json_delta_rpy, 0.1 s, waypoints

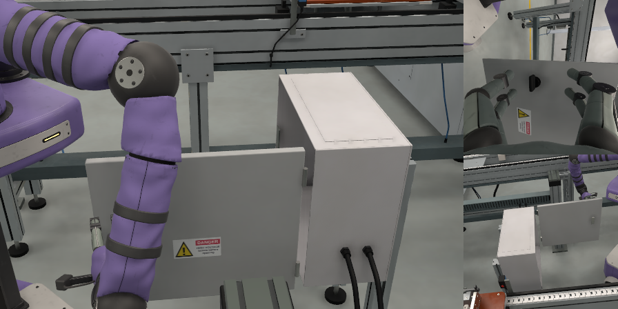R 277 108 637, -80 52 -29, -24 17 96, 84, tips 18 -50 147, 18 50 147, -18 50 147, -18 -51 147. Camera 940 -332 1266, -56 67 -49, 77 64 0

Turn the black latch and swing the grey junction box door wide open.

{"arm": {"position": {"x": 11.9, "y": -6.0, "z": 51.0}, "rotation": {"roll": -6.1, "pitch": -9.0, "yaw": 0.7}, "grip": 0.74, "thumb": {"thumb_x": 0.0, "thumb_y": -3.8, "thumb_z": -0.2}, "index": {"index_x": 0.0, "index_y": 4.5, "index_z": -0.2}, "middle": {"middle_x": 0.0, "middle_y": 3.8, "middle_z": -0.2}, "ring": {"ring_x": 0.0, "ring_y": -3.7, "ring_z": -0.3}}}
